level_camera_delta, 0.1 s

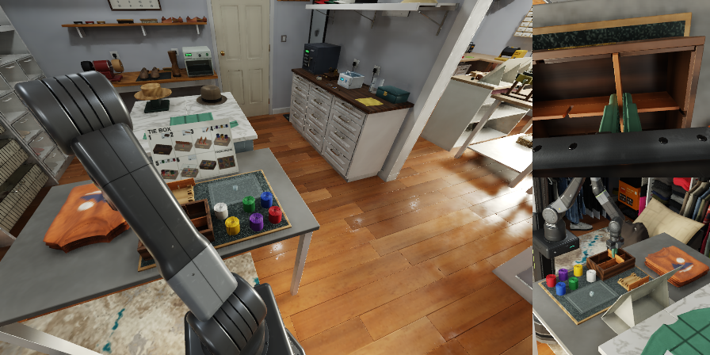R -386 650 466, 0 100 0, -95 0 -32, 5. Base. Camera 728, 0 64 76, 100 0 0

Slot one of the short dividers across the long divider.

R499510501500500500495 B500500500
